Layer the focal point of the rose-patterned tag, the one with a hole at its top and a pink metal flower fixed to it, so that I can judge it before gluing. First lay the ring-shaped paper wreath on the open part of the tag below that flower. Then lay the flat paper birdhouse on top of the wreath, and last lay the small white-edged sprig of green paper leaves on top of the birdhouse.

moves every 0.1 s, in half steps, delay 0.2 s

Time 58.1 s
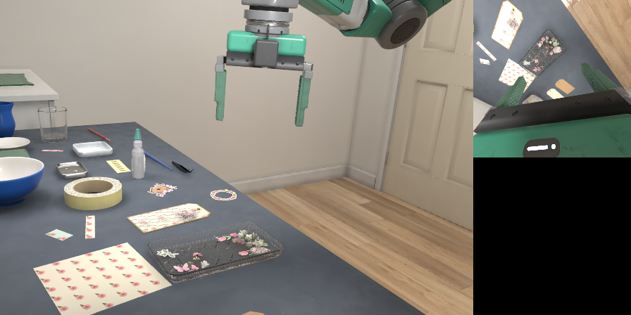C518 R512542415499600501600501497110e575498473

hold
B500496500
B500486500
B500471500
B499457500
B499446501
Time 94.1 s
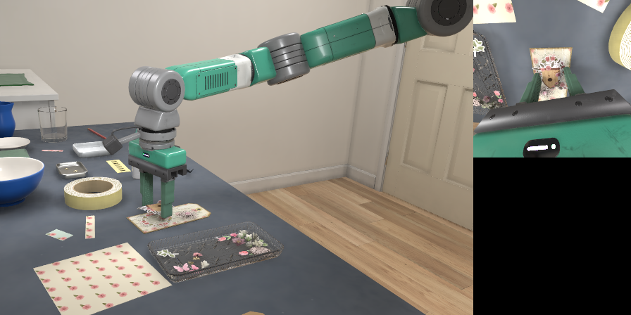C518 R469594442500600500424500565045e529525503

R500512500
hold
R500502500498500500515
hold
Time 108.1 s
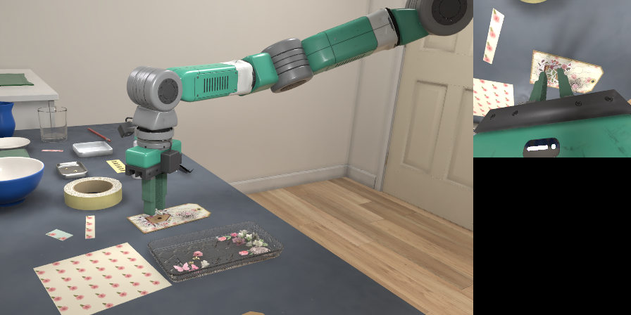C518 R467594443500600500544500590021e530528502

R502516498
R500510498
hold
R500502502500500500515
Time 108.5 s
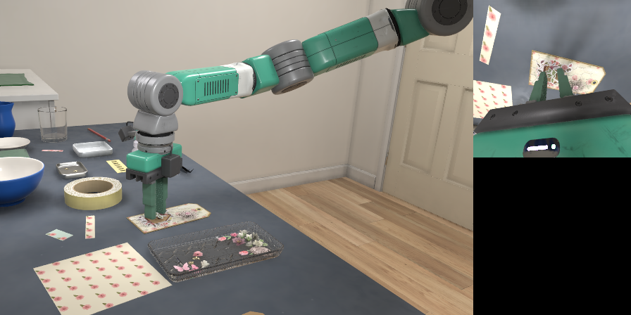C518 R468596442500600500544500590021e531529501

R500500500500500500505
R500500500
R500500500
hold
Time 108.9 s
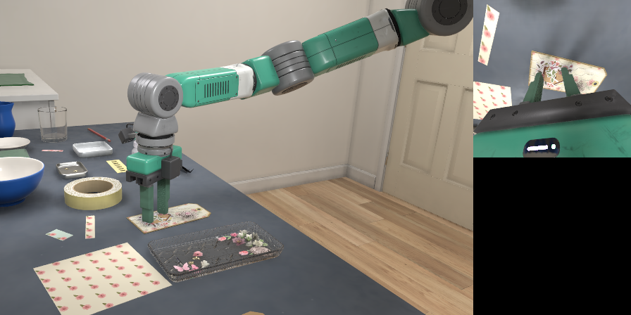C518 R468597442500600500544500590031e531529501

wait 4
R500494500
R500484500
R502464502
R506444504500500500540
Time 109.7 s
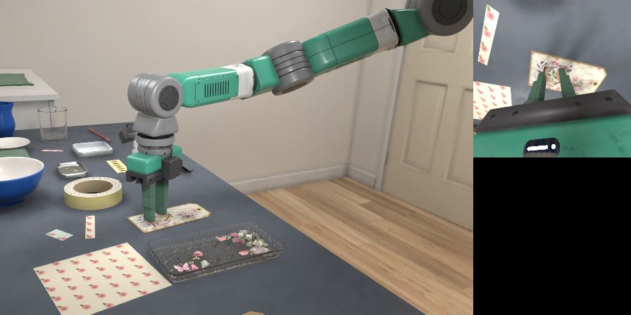C518 R468597442500600500544500590026e531529501

R516428510500500500540
R530418518500500500540e493486550
R546420529500500498540e497490562
R555426535500500498540e503498564
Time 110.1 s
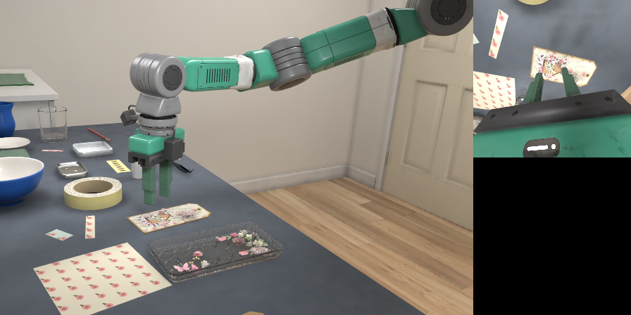C518 R469586443500600500544500590047e530527506

R553442535500500498536e507504556
R546456529e503492546
R528474516e500488528
hold
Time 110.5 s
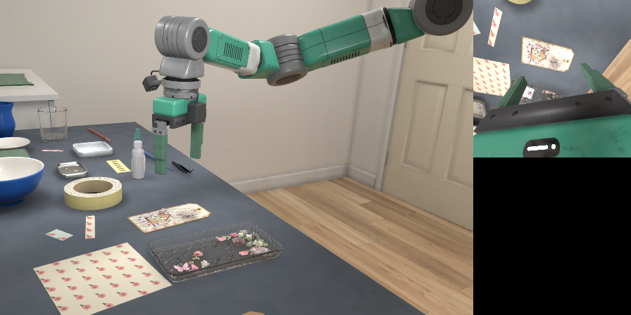C518 R478572449499600500544501590107e531527518

hold
hold
hold
hold
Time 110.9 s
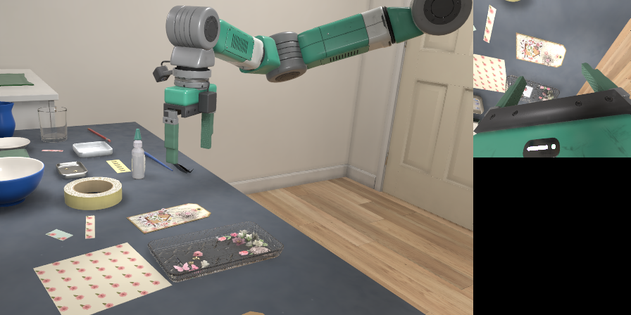C518 R483568452500600500544500590110e531525522

hold
hold
hold
hold
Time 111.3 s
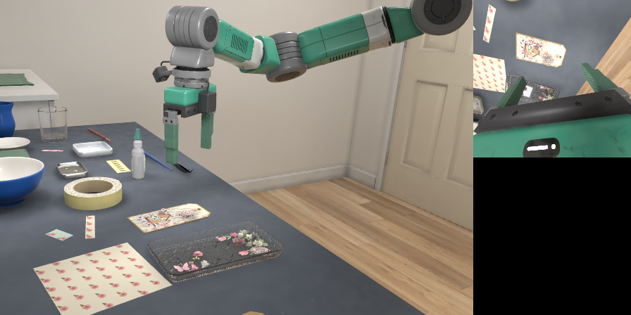C518 R483568452500600500544500590110e531525522

hold
hold
hold
hold
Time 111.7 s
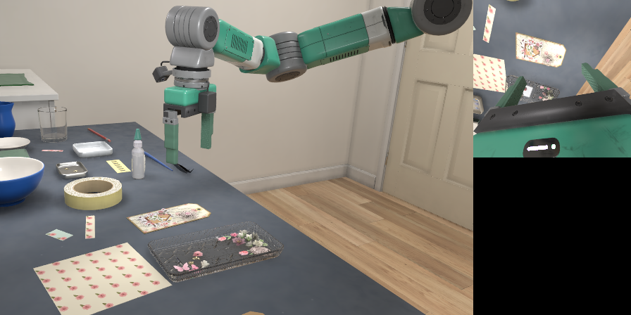C518 R483568452500600500544500590110e531525522

done
